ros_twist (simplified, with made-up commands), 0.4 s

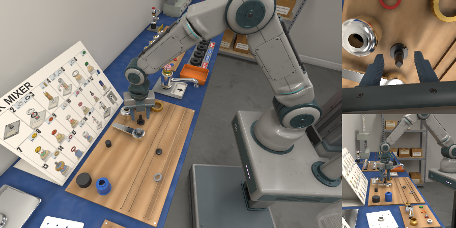R 576 -77 40, 0 0 -100, -98 -20 0, 48. Camera 499 431 641, -6 -66 -75, -100 -1 9

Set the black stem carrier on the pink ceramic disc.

twist: {linear: {x: -0.001, y: 0.002, z: -0.048}, angular: {x: 0.00, y: 0.00, z: 0.00}}
gripper: {position: 0.048}
